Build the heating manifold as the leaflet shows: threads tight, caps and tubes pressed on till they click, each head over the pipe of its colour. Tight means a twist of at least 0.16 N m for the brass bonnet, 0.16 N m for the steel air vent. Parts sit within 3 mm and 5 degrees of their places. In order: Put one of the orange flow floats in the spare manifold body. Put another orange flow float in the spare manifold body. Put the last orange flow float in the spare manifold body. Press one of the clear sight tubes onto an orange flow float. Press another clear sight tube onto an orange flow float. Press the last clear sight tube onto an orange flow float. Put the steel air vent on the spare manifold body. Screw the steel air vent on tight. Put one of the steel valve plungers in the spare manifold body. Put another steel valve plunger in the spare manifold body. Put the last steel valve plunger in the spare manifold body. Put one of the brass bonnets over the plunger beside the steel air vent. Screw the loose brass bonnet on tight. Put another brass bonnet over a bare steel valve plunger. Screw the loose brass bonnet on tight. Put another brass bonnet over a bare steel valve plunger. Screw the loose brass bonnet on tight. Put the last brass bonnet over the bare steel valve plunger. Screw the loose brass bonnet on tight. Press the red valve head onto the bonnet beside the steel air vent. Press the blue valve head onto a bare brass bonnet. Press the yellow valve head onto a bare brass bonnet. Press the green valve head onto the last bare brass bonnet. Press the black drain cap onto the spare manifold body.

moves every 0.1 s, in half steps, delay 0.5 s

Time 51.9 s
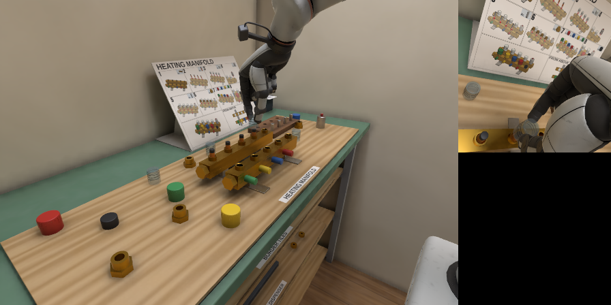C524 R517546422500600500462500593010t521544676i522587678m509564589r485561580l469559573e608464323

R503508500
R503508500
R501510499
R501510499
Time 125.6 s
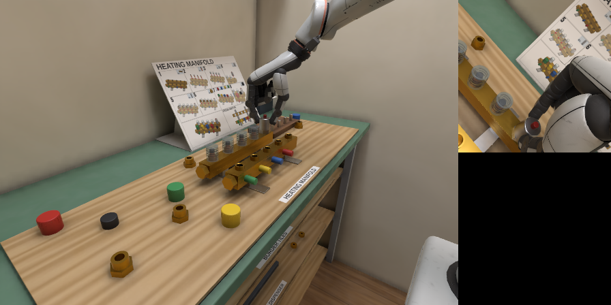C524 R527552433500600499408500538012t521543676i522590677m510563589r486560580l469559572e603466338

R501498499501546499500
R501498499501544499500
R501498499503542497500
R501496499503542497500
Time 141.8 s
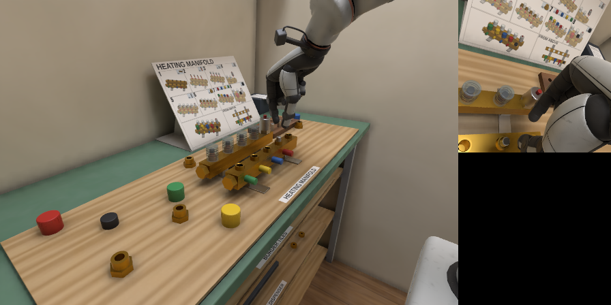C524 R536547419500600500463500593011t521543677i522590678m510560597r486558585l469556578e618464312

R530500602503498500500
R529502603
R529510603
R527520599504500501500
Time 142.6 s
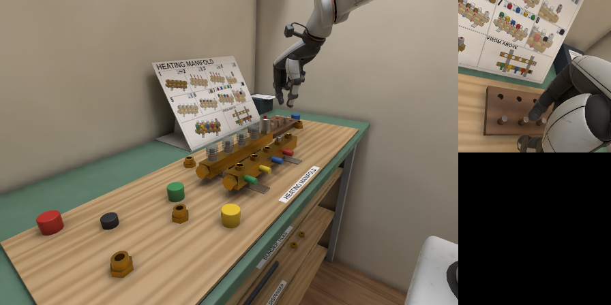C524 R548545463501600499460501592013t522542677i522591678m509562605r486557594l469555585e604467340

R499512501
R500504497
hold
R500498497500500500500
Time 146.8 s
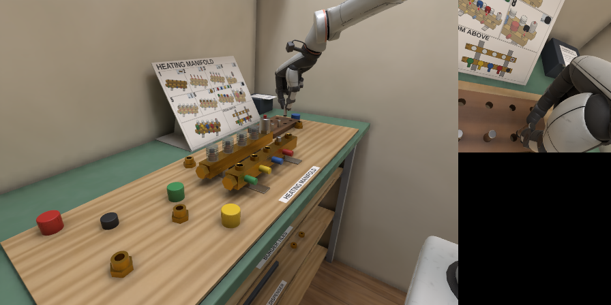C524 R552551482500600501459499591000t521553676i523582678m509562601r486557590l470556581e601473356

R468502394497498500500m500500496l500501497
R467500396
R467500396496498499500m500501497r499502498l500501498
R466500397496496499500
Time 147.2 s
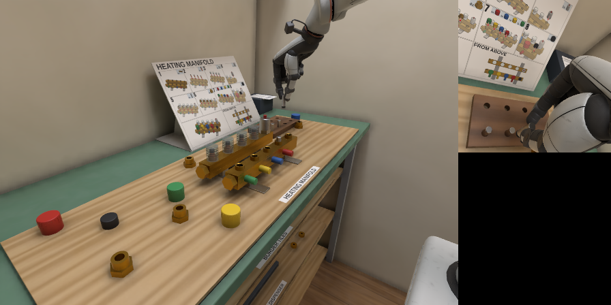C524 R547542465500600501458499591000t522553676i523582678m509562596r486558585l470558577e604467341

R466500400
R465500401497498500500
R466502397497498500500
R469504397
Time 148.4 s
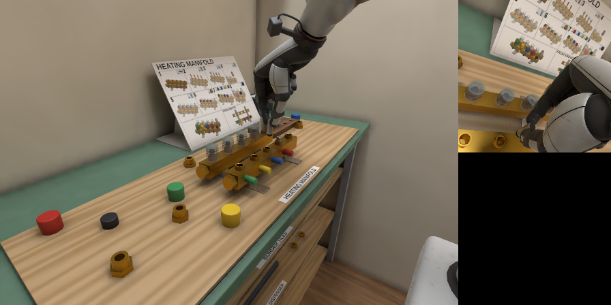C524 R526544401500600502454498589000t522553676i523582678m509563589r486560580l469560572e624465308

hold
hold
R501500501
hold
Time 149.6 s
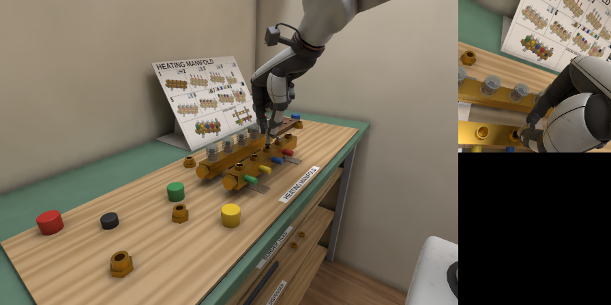C524 R524548397500600500453500589000t522553676i523582678m509563589r486560580l469560572e625465309

R503510500
R501508499
R500508500
R501508501
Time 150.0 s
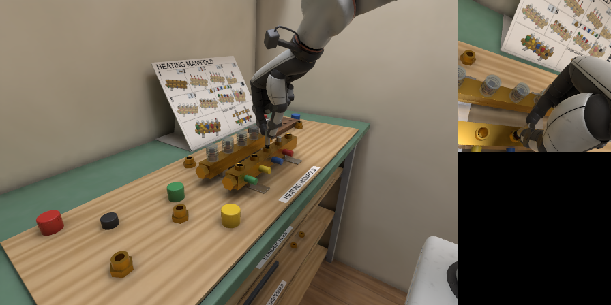C524 R524549398500600500454500589000t522553676i523582678m509563589r486560580l469560572e624465309

R501508501
R501508499
R500510500
R500508500
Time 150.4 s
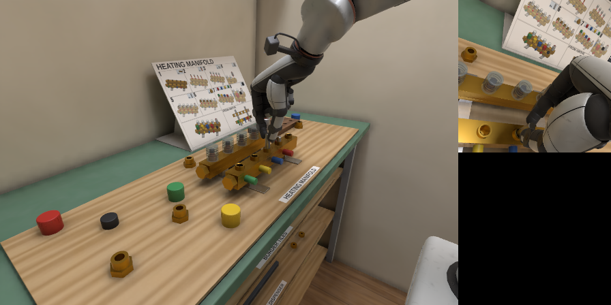C524 R524552398500600500453500589000t522553676i523582678m509563589r486560580l469560572e624465309

R501508501
R501508501
R500510500
R500510500
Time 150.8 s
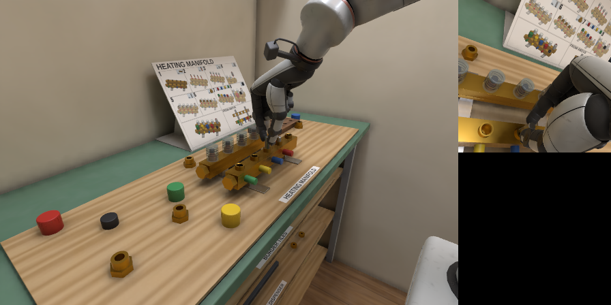C524 R524554398500600500453500589000t522553676i523582678m509563589r486560580l469560572e623465310

R501510501
R501508501
R500500500
hold
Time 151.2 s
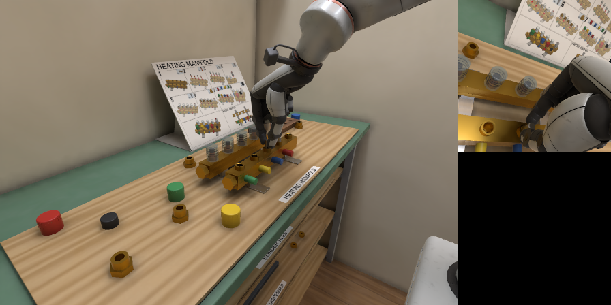C524 R524556398500600500453500588000t522553676i523581678m509563589r486560580l469560572e623464310

R501500501
R501500501
hold
hold
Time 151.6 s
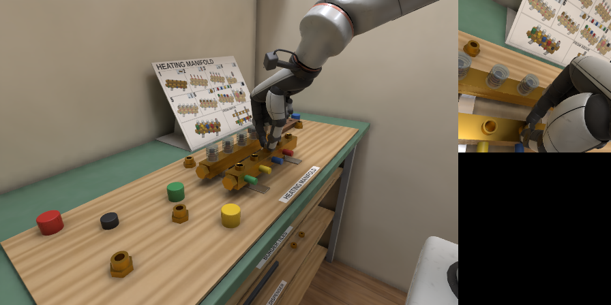C524 R524557398500600501453499588000t522553676i523581678m509563589r486560580l469560572e622464310

Rt503512496i502489496m500501500r500501499
R501500501500498500500t501506498i501495498r500501500
Rt500499500i500501500m500499500r500499500
R501498501m500499500r500499500
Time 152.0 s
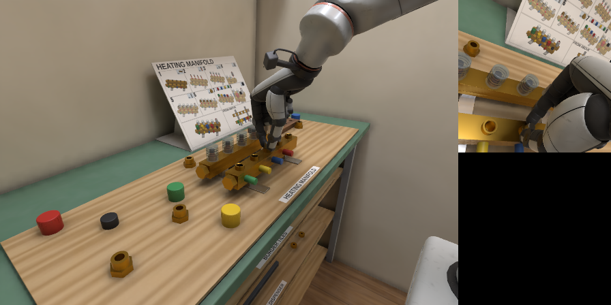C524 R524557398500600500453500589000t522553676i523581678m509563589r486560580l469560572e623464310

R501494501t500498500i500502500
R501488501t500498500i500502500
R503474503t500496500i499504500
R503458508i499503500m500500503r500499503l500499502
R509442526t500493500i499506500m500496506r500499505l501496504
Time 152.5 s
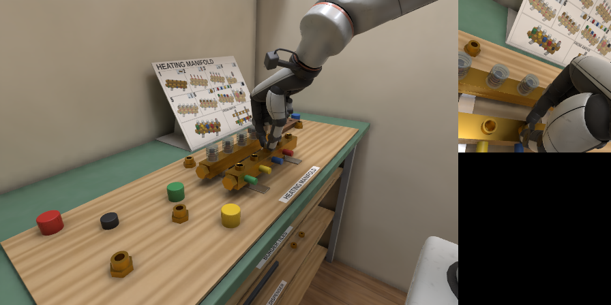C524 R524557398500600500453500588000t522552676i523582678m509564589r486560580l469560572e623464310

R514438550m500499510r500499505l500498506
R520454574i499503500m500500506r500499509l502497506
R524476591m500500504l500501506
R528494598m499500503r500499506l501499506
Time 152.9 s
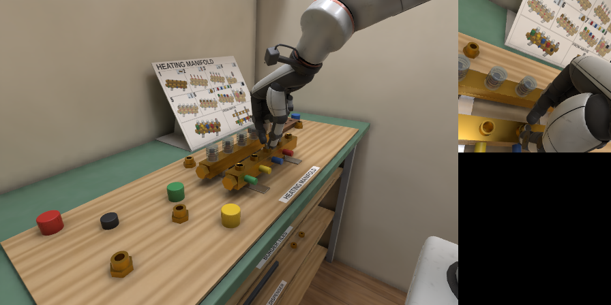C524 R524555398500600500453500588004t522549677i523585678m509563590r486559580l469560572e623465310

R531498597r500500503l500500504
R531500597m499500503r500500503
R530500599m500500503l501500501
R528500598m500500503
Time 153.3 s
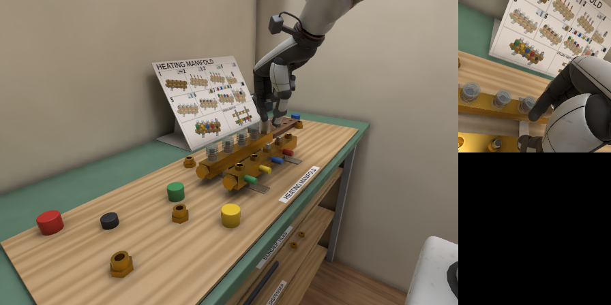C524 R527543408500600500453500588012t522542677i522591678m510561598r486558586l469556578e621464310

R528500598m500501503
R528504598
R528508598m500501502
R528516598
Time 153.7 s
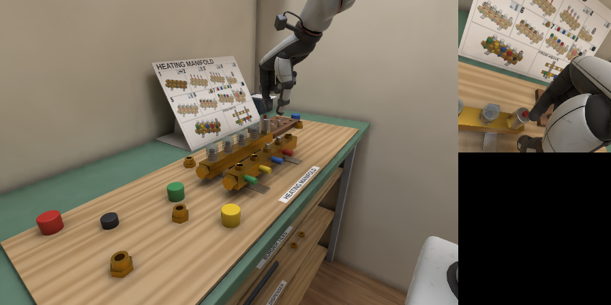C524 R533542429500600499452501588012t522542677i522591678m509561601r486557593l469556584e612464319

R528526589
R523544571
R517554553
R510546531
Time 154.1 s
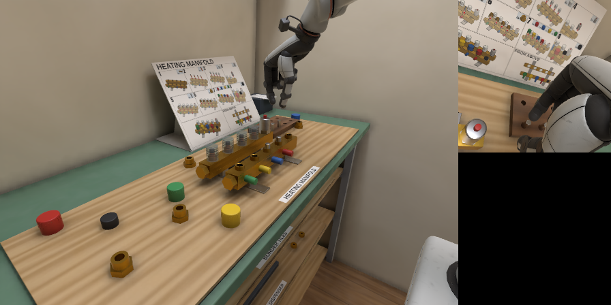C524 R539542451500600499452501588012t522542677i522591678m509561604r486557594l470556584e605465333

R503528511
R499512499
R500504497501502501500
R500500497
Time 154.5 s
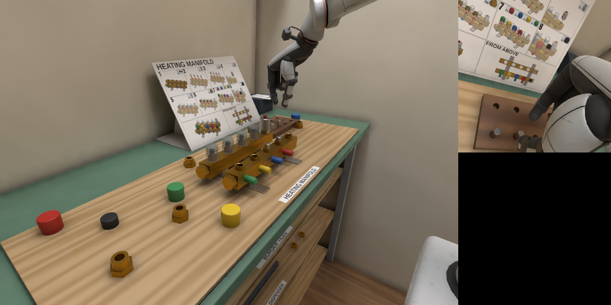C524 R545548470500600499452501588013t522542677i522591678m509561605r486557594l470556584e601470348

hold
hold
hold
R500496497
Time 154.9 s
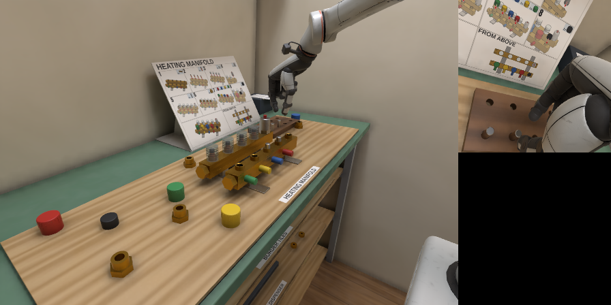C524 R546556474500600500453500588013t522542677i522591678m509561605r486557594l470556584e601472352

R501496496
hold
hold
hold
R500516500
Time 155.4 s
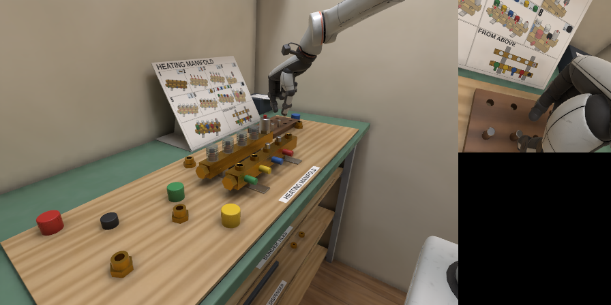C524 R546556474500600500453500588013t522542677i522591678m509561605r486557594l470556584e601472352

R500534500
R501544499
R501538496
R501524496
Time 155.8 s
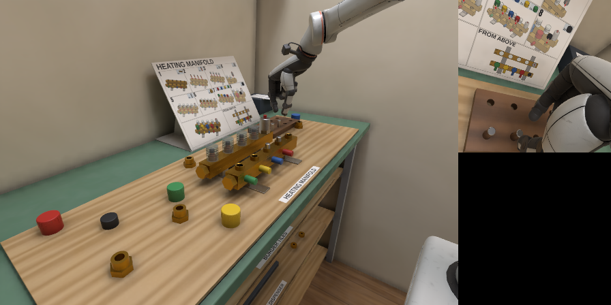C524 R546556474500600500453500588013t522542677i522591678m509561605r486557594l470556584e601471352

R501508499
R501500499
R501500499
hold
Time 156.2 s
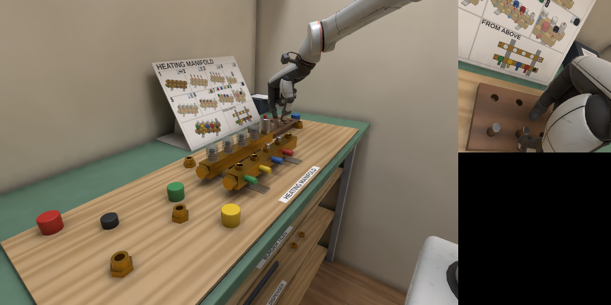C524 R546563474500600500453500588013t522542677i522591678m509561605r486557594l470556584e600472353

hold
Rt500503500i500498500
Rt499505500i500496500
Ri500496500
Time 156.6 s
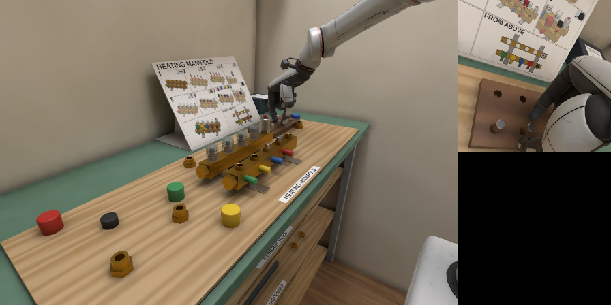C524 R546565474500600500453500588013t522542677i522591678m509561605r486557594l470556584e600473354

Rt500504500i501495500
Rt500504500i500495500
Rt500504500i500495500
Rt500504500i500495500
Rt500504500i501495500
R501494499t500502499i500498499
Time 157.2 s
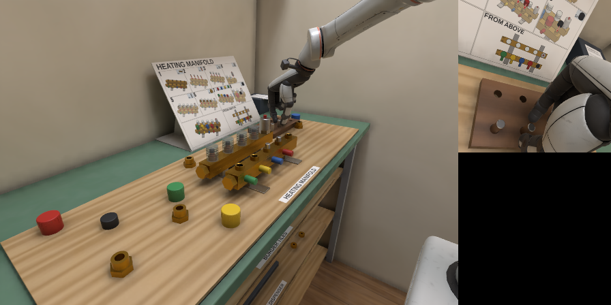C524 R546565474500600500453500588007t521546677i522588678m509561605r486557594l470556584e600473354

R501478499t501507497i501493497m500500497r500500498l500500498
R500456497t501513495i502488495m500499495r500500496l500500496
R500424494t501514495i502486495r500500496l501500496
R497404489m500500495r500500496l501501496
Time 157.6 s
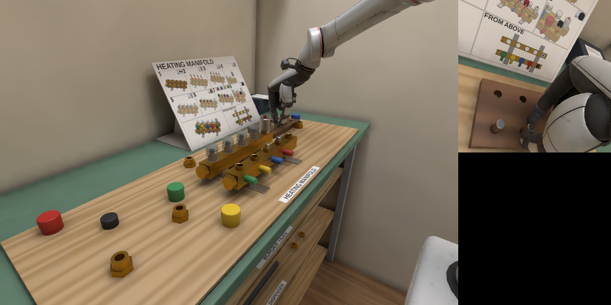C524 R546565474500600500453500588001t521550677i522583678m509561605r486557594l470556584e600473354

R492396476t502513496m500500495r500500496l501501496
R486402461r500500496
R481426437499498499500m500500496r499501496l500501497
R475454416m500500496r499501496l500501497
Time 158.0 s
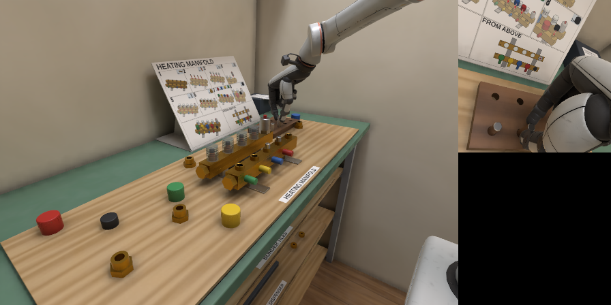C524 R546561474499600500453500588000t521551676i523581678m509562603r486557592l470556582e600472353

R467480401
R466494397500498500500m500500496r500501496l500501497
R463500394
R463498394m500501497r500502498l500501498
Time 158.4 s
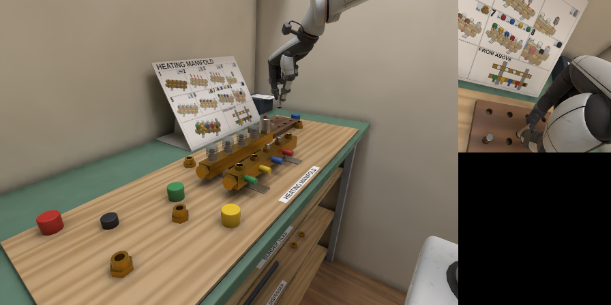C524 R544540469499600500453499588000t521552676i523580678m509561597r486557587l470557578e602469346

R463498397496498499500
R463500397m500502498r499502499
R463502397
R464502396497498500500
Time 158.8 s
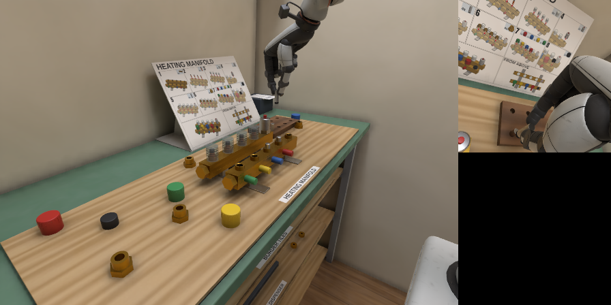C524 R537534450499600501452499588000t521552676i523580678m509562593r486558583l470558574e606465331

R467502398
R470504398497498500500
R469512397
R467524401497498500500
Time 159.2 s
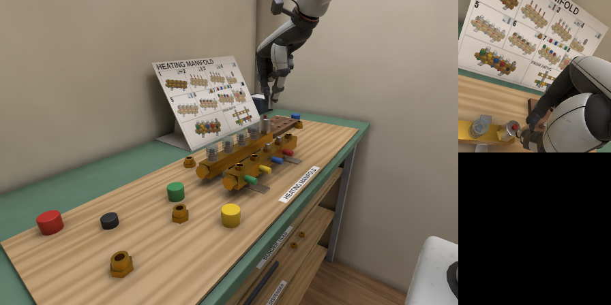C524 R529534427500600501452499588000t521552676i523580678m509563590r486560580l469559573e612464318

R470542417
R477554439
R487552464496498499500
R495538488
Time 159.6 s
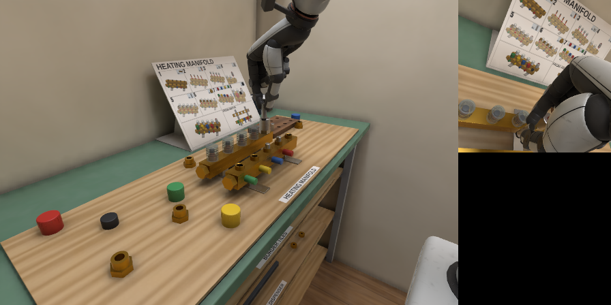C524 R521535405499600501451499587000t521552676i523580678m509564589r485560580l469559572e621464311

R499518499
hold
hold
hold
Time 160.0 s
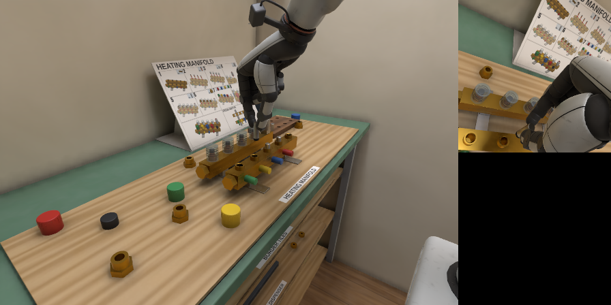C524 R515543387500600501451499587000t521552676i523580678m509564589r485560580l469559572e626465311

hold
R501500501
R502500504
hold
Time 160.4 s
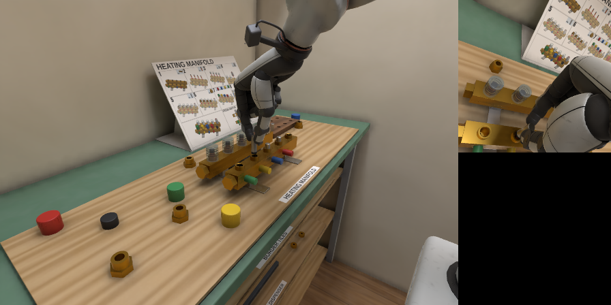C524 R514548385500600500450500587000t521552676i523580678m509564589r485560580l469559572e625465311

hold
hold
R503500500
R503502503
R503504503
